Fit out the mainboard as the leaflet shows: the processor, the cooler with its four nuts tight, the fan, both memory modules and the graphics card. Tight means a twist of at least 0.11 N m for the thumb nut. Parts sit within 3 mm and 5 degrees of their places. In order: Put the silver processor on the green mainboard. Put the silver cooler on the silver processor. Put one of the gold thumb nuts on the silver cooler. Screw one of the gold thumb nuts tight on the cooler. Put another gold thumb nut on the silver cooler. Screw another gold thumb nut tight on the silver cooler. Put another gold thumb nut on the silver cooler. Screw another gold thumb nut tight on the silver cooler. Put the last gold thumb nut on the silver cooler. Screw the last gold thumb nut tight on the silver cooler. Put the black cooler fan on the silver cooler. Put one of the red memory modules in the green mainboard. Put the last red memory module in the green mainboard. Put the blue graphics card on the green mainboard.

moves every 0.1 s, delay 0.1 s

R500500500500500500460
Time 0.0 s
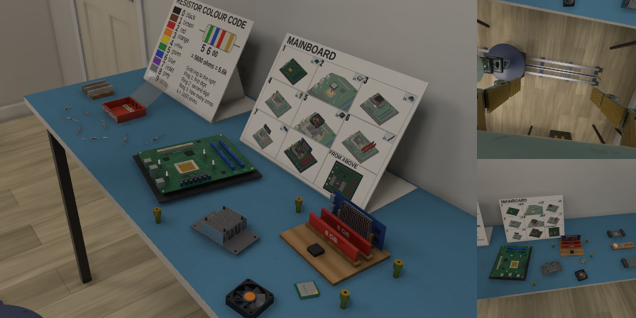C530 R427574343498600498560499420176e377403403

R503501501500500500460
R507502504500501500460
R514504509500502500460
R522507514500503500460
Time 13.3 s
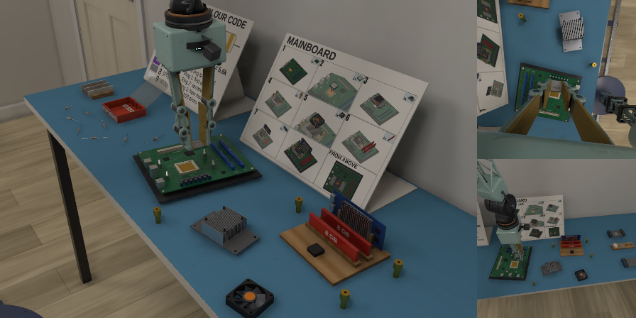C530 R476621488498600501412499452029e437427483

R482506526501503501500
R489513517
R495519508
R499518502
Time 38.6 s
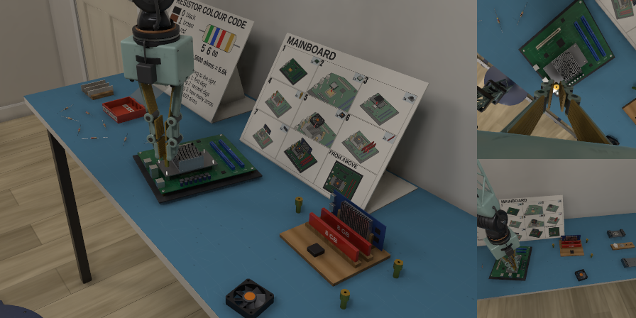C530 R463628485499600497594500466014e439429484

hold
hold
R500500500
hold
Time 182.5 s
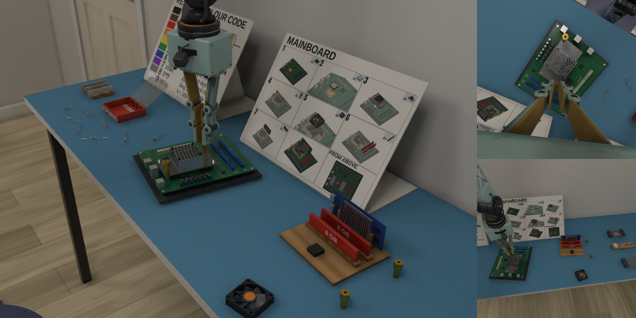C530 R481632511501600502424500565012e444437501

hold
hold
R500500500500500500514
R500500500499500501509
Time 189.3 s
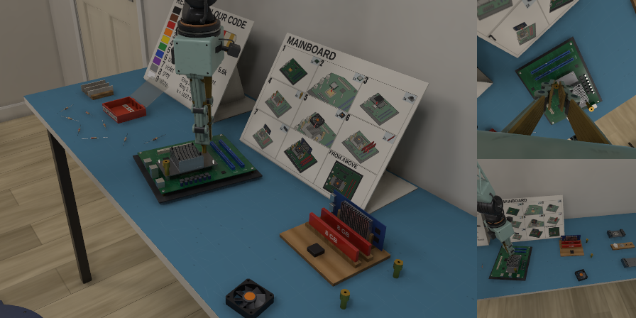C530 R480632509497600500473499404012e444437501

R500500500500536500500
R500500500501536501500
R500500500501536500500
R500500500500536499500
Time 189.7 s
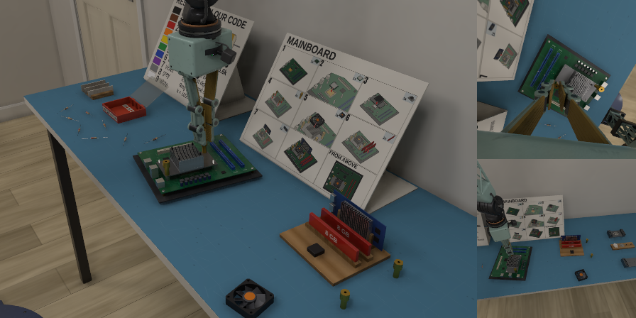C530 R480632510497600502428499431012e444437500

R500500500499536499500
R500500500501536500500
R500500500501536500500
R500500499500536500500
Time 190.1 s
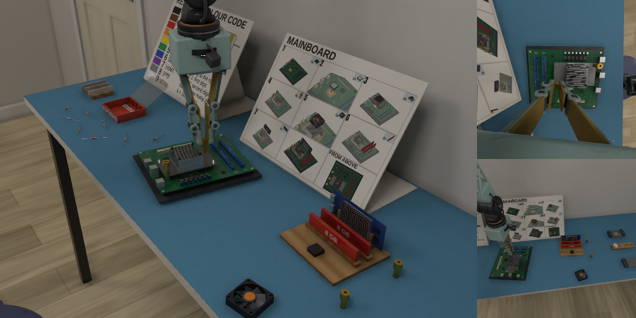C530 R480632510499600503403499476012e444437501

R500500500499536500500
R500500501500536500500
R499500501501536500500
R500500500501536499500
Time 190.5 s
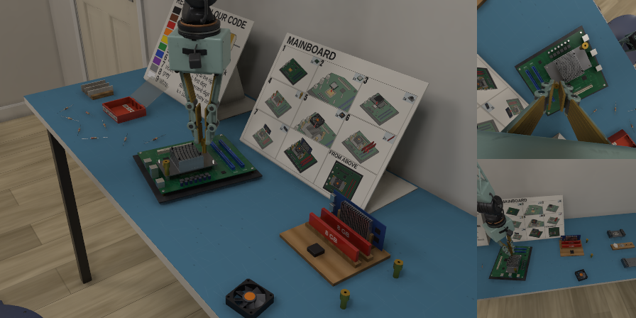C530 R480632511500600502404499528012e444437501

R500500500500534499500
R500500500500526500500
R500500500500517501500
R500500500500499500500
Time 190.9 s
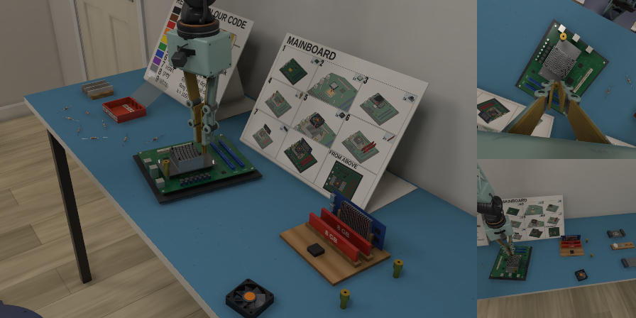C530 R481632511501600502424500565013e443437501

hold
hold
hold
hold
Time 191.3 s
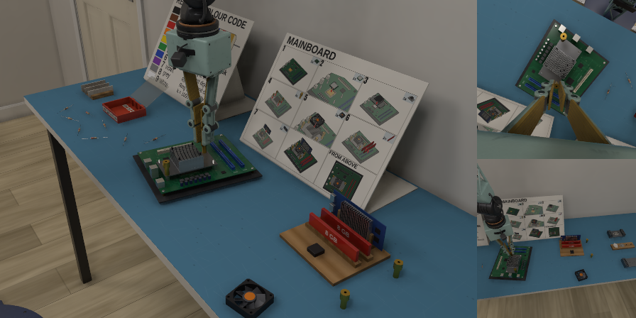C530 R481632511502600502422500563012e443437501

R500500500500500500514
R500500500500500500509
hold
hold
hold
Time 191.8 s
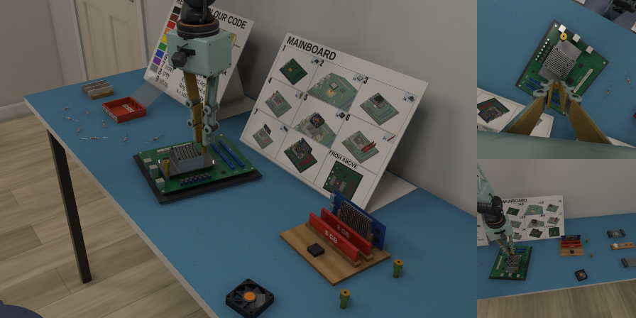C530 R481632511502600502422500563022e443437501

hold
R500500500500495500500
R500500500500481500500
R500500500500469500500
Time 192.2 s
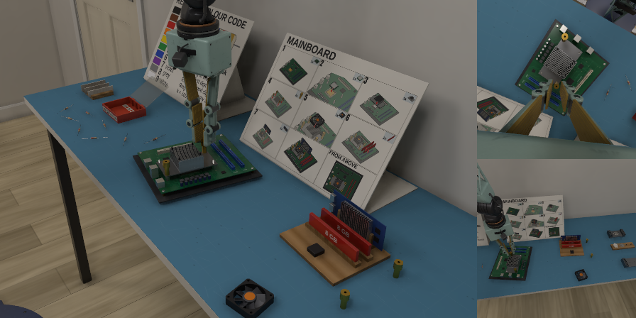C530 R481632511502600502419500558022e443437501

R500500500500465500500
R500500500500464500500
R500500500500464500500
R500500500500464500500
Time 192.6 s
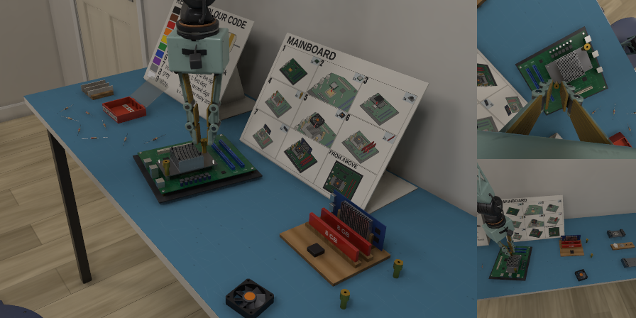C530 R480632511501600503401500511022e443437501

R500500500500464500500
R500500500500470500500
R500500499500484500500
R500500500500495500500
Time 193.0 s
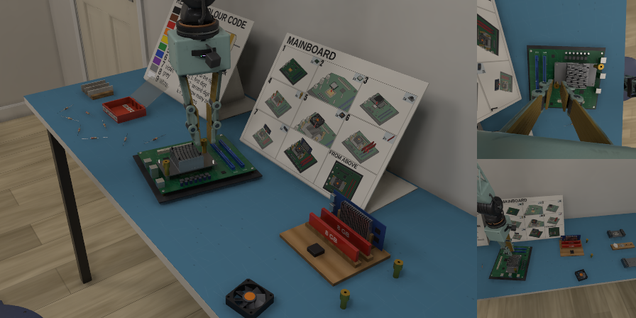C530 R480632510499600503406500465022e444437501

R500500500
hold
hold
R500500500500500500478
hold
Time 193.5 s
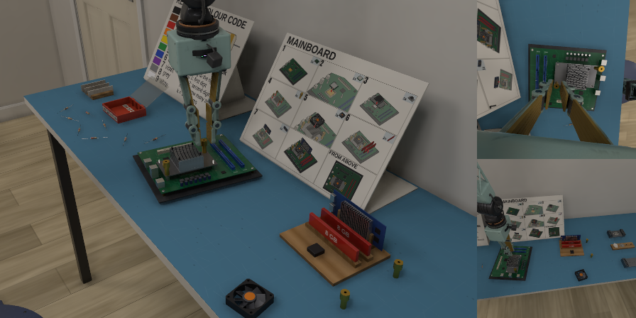C530 R480632510499600503407500464022e444437500

hold
hold
hold
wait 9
R500500500500502500500
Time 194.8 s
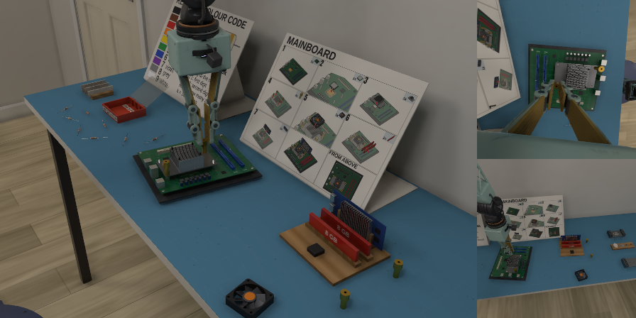C530 R480632510499600503407500464013e444437500

R500500500500506500500
R500500500500510500500
R500500500500511500500
R500500500500511500500
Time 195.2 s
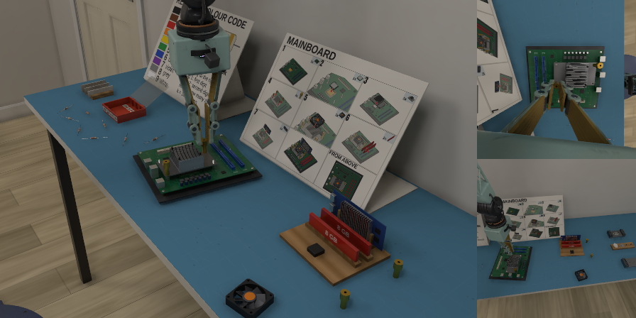C530 R480632510500600503404500473013e444437500

R500500500500511500500
R500500500500511500500
R500500500500511500500
R500500500500512500500
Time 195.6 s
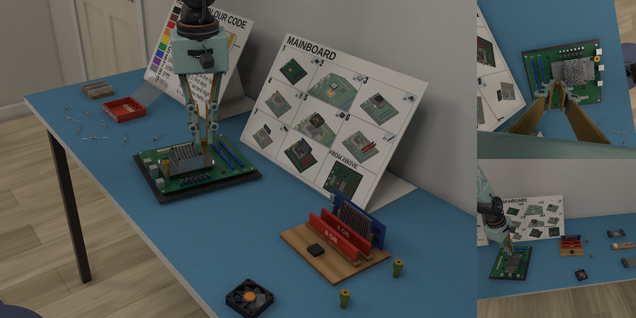C530 R480632510500600503401500488013e444437501

R500500500500511500500
R500500500500497500500
hold
hold
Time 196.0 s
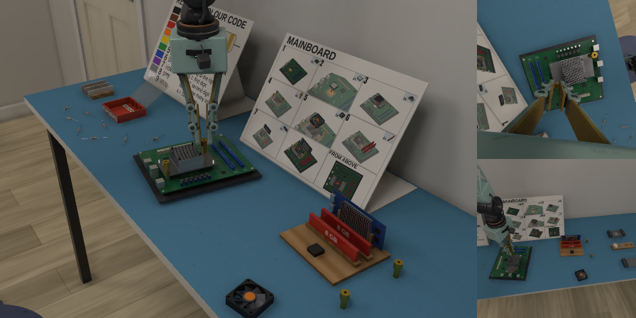C530 R480632510500600503400500493013e444437501

hold
hold
R500500500500500500515
R500500500500500500509
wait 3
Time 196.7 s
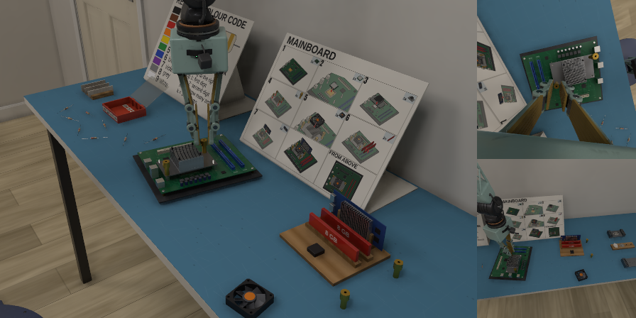C530 R480632510500600503400500492022e444437501

hold
R500497500500500500508
R500492500
R500485500
R501479499
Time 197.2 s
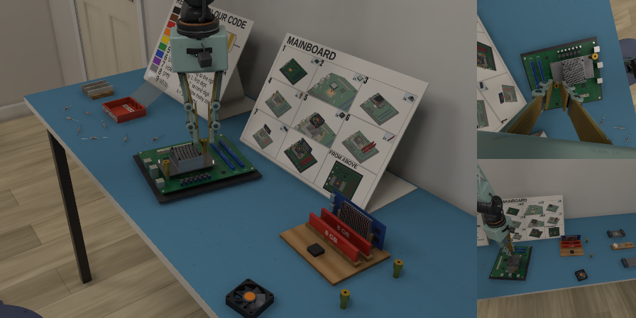C530 R480631510500600503400500492026e443436500

R503476494
R507477487500498500500
R512486480500492501500
R516495476500486501500
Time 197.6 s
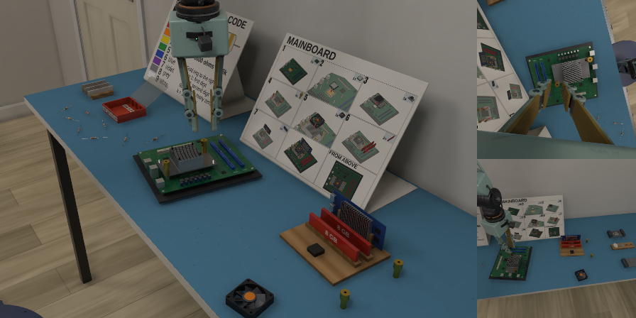C530 R481621508501600503400501491030e437429497

R517500473500484500500
R516502472500484500500
R517501471499483500500
R517501471499483500500
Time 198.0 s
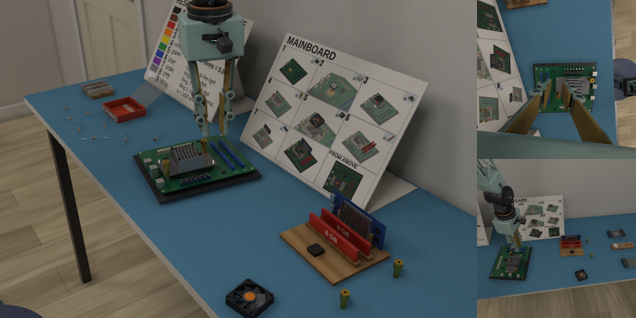C530 R488620497499600503405500470030e440430488

R516499471499484499500
R516498470499484499500
R515500472499484499500
R515500472499484499500
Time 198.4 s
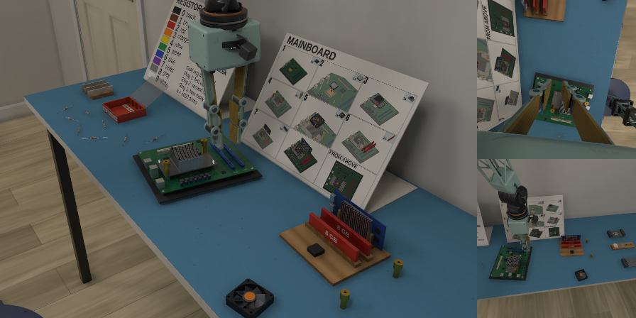C530 R495620485498600503415500448030e442432479

R515499472499484499500
R516499472499483500500
R517500471499483500500
R516501471499484499500
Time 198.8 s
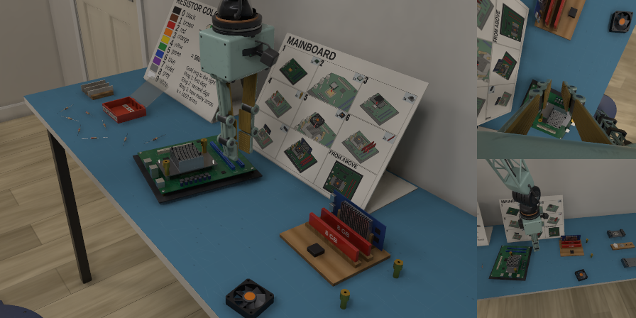C530 R501620473498600502430500429030e444434471

R516501471499484499500
R515501472499484499500
R515500471499484499500
R515500471499484499500
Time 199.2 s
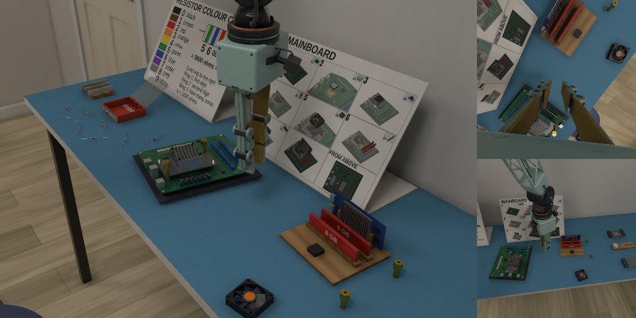C530 R508620460497600502449500414030e447436463

R516500472499484500500
R517500472499483500500
R516499471499483499500
R516499470499484499500
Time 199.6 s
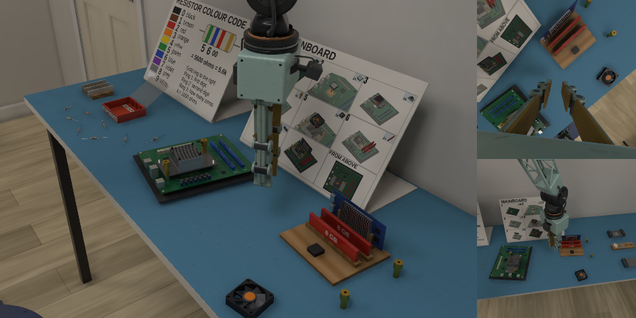C530 R515620448496600501471500404030e449440455

R516501471499484499500
R517501472499484499500
R517501473499484499500
R518502472499484499500
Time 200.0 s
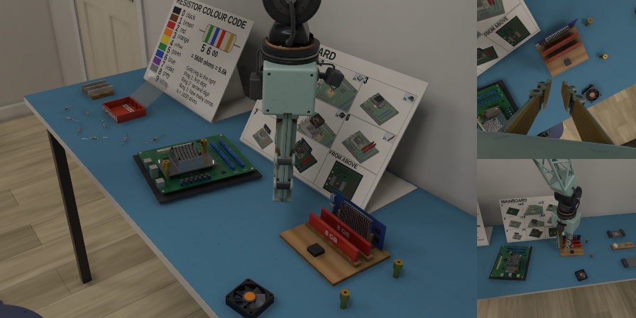C530 R521620436497600500495500400030e451444448

R518502472500484499500
R517500471500484499500
R517499471499483499500
R517500471499483499500
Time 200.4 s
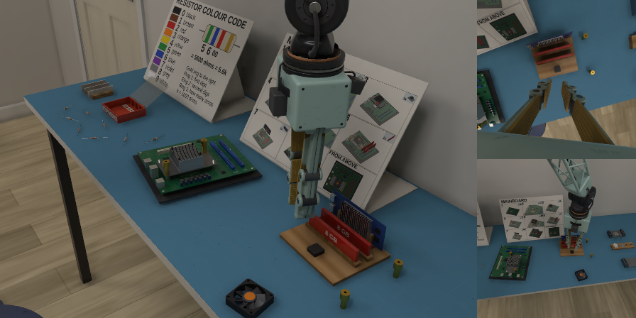C530 R529620424497600500519501402030e453449441

R516499471499484499500
R515499470499484499500
R515501471499484499500
R516501472499484499500
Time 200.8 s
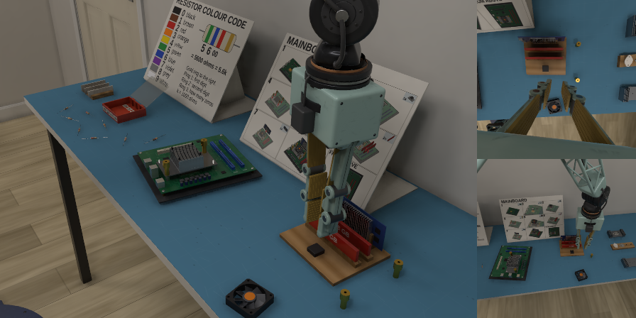C530 R536620412497600499542501409030e455454434

R516504473499487499500
R515509475499491499500
R512518479
R508525486499498499500
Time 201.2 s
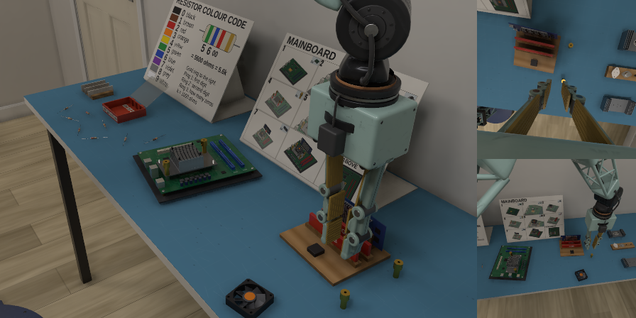C530 R542621400497600499559501419030e458461427

R504531493
R501532498
R501528500
R501524501
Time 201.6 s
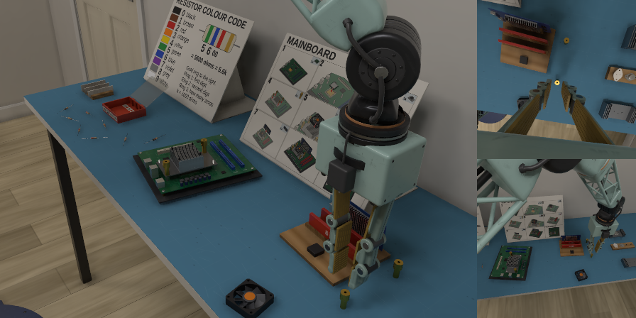C530 R545633397497600499561501420030e462471424

R500515501
R499510500
R499505500
hold
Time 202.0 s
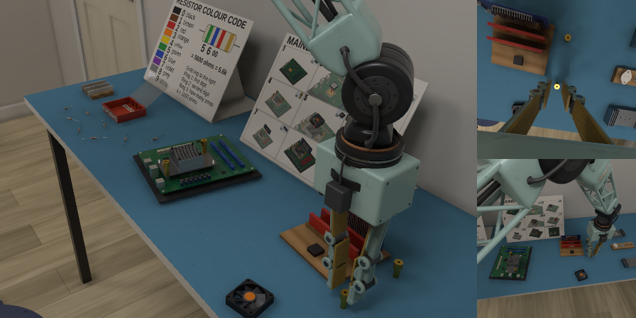C530 R545640397498600498560500420030e464476424

hold
hold
R500500499
R501501498
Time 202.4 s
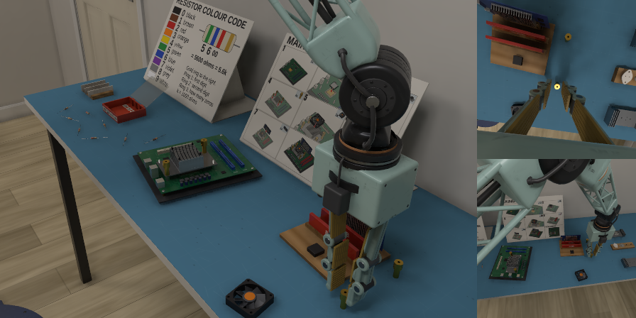C530 R545641397498600498560499420030e464476424

R501501497
hold
R500500499
hold
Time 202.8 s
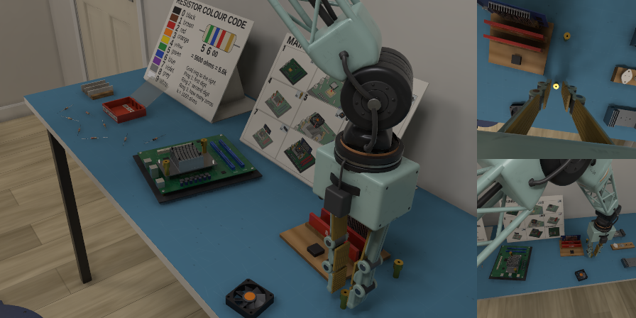C530 R545641396498600498560500420030e464476423

hold
R500500500500500500482
hold
hold
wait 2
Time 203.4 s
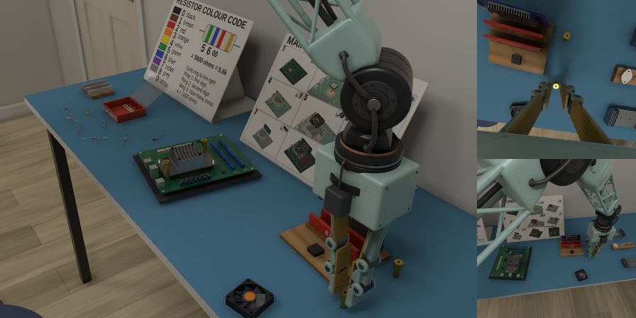C530 R545641396498600498560500420017e464476423

R500500500500500500497
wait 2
R500496500
R500492500
R500484500
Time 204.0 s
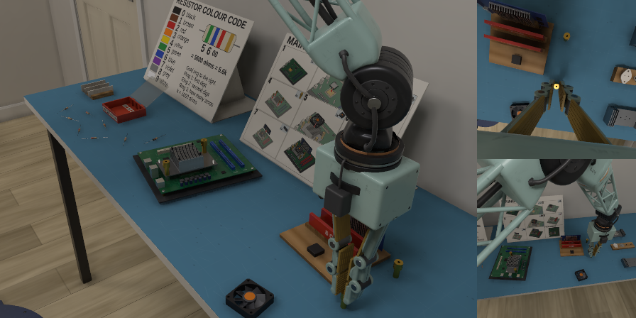C530 R545640396498600498560499420013e464476423

R500478500
R500471501
R500467501
R499466501
